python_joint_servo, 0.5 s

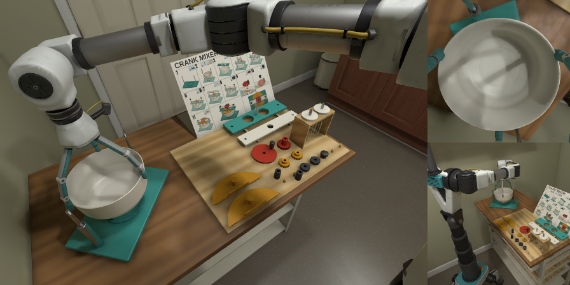R joints 84 19 -91 57 -93 84 72, 655 -54 148, 0 0 -100, -83 56 0, 175, tips 0 -104 194, 88 52 194, -90 52 194. Torso joints 490. Base. Camera 216 132 616, 35 -62 -70, -89 -45 -5
arm.servo_j([1.468, 0.328, -1.592, 0.993, -1.632, 1.472, 1.259])
arm.gripper.move(0.175)
arm.move_thumb(0.000, -0.104, 0.194)
arm.move_index(0.088, 0.052, 0.194)
arm.move_middle(-0.090, 0.052, 0.194)
torso.move(0.490)
base.move(0.000, 0.000, 0.000)

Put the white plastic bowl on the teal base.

arm.servo_j([1.445, 0.329, -1.598, 0.990, -1.643, 1.445, 1.260])
arm.move_thumb(-0.001, -0.084, 0.200)
arm.move_index(0.065, 0.036, 0.201)
arm.move_middle(-0.065, 0.036, 0.202)
